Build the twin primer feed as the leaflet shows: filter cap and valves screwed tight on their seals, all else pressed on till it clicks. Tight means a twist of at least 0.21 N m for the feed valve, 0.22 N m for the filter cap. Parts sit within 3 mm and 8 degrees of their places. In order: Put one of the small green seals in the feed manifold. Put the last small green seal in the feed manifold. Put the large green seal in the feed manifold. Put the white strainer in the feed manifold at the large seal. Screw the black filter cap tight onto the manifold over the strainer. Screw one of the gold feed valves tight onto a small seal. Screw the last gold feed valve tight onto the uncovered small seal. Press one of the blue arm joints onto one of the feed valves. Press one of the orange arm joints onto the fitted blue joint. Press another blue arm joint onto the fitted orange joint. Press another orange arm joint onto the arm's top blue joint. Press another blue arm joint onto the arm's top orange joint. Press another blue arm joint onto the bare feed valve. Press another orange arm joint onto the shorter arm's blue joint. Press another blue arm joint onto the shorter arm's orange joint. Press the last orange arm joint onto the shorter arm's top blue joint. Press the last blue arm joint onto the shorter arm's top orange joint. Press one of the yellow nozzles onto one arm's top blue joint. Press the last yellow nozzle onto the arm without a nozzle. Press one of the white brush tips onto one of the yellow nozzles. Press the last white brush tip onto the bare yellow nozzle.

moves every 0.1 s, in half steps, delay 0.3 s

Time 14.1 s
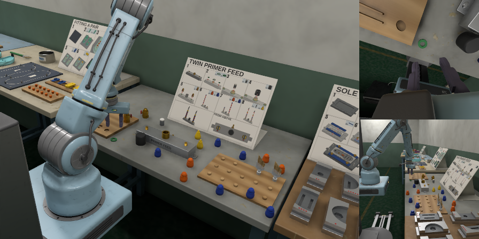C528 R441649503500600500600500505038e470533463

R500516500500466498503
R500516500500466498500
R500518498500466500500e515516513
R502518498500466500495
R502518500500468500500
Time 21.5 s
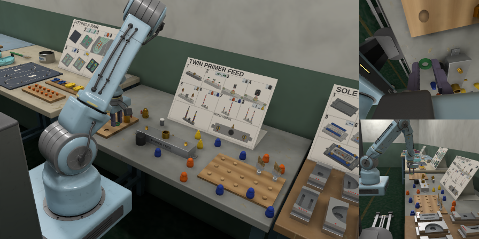C528 R447648505500600501555500583024e479536461

R559498517
R559498517
R557500517
R553502515
R539508512
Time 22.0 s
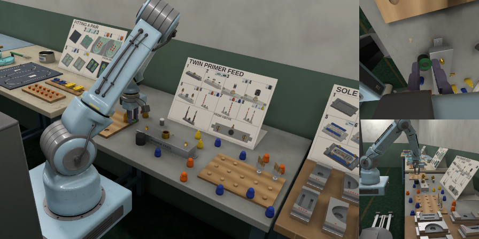C528 R463647510500600500555500583024e488539457

R522514506
R508512503
R502504500
hold
hold
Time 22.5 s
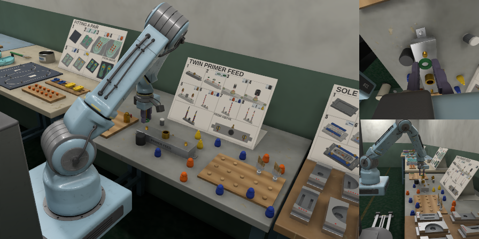C528 R475648513500600500555500583024e493542456

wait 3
R500504500
R500508500
R500512500
R500514500
R500514500
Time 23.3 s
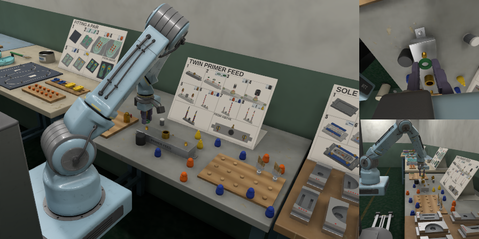C528 R475650513500600500555500583024e494543456

R500514500
R500512500
R500510500
hold
hold
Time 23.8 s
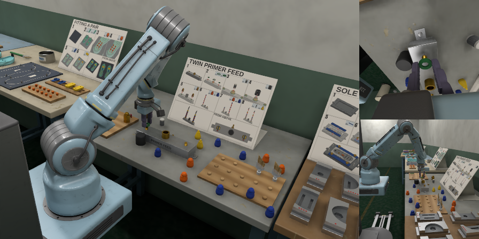C528 R475653513500600500555500583024e494545458

hold
R500500500
R500502500
R500504498
R500506500
R500506500
R498504500
R498504498
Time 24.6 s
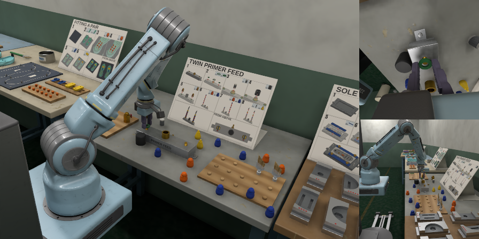C528 R475655513500600500555500583024e494545459

R500504500
R500506500
R500506500
R500504500
R500504500
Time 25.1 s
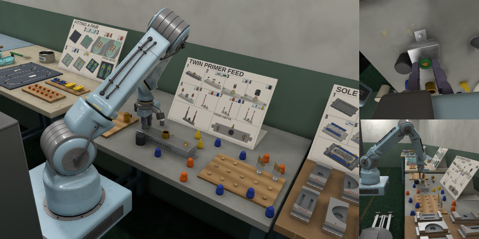C528 R475656513500600501555499583024e494546460

R500504500
R500506500
hold
R500504500
R500504500
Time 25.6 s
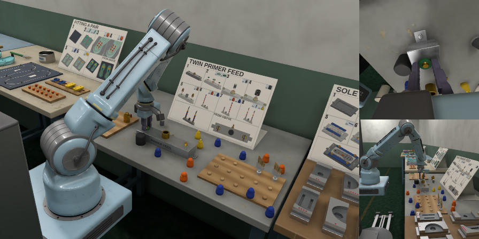C528 R475657513500600500555500583023e495547460

R500506500
R500500500
hold
hold
hold
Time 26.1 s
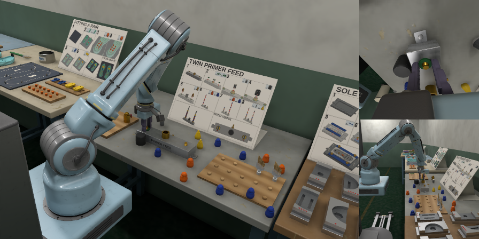C528 R475658513500600500555500583023e495547461

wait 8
R500500500498500500515
R500500500498500500512
hold
hold
hold
hold
R500500498
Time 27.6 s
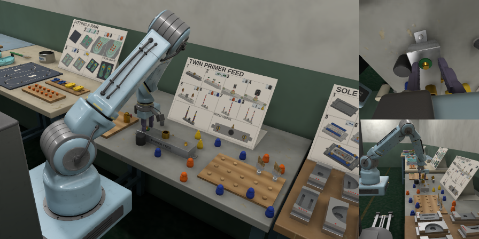C528 R475658513500600500555500583035e495547461

R498500498
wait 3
R500488500
R500472500
R500456500
R500446502500502500500
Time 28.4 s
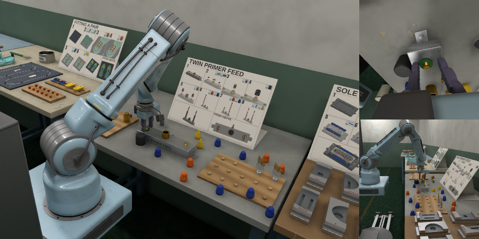C528 R475658513500600500555500583035e494546460

R486442517
R469446535500504500500
R455468552500508500500
R446490559500510500500
R444502565500512500500e477524556
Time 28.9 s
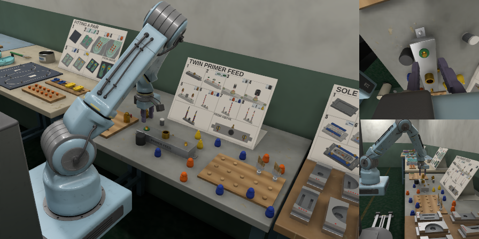C528 R474646514500600500556500583035e491541456

R442500567500512500500
R442500567500512500500
R442500565500512500500
R442500565500512500500
R442500565502512500500
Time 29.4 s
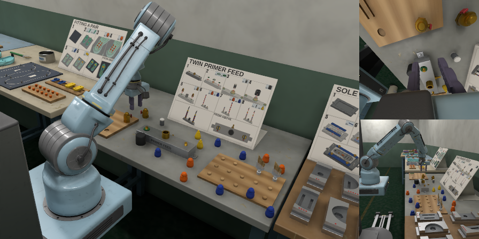C528 R459642530500600500564500577035e484544468

R442500565502510500500
R442498565500510500500
R442498567500512500500e457538550
R444500565500512500500
R444502565500512500500
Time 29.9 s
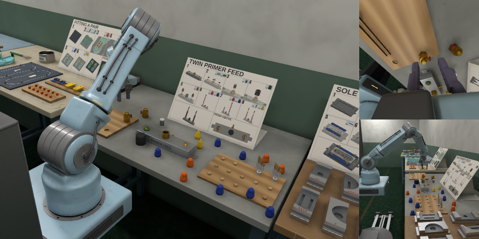C528 R444642548500600500571500570035e472551482

R442502565502512500500
R444500565502510500500
R444498565500510500500
R442500565500512500500
R442502563500512500500
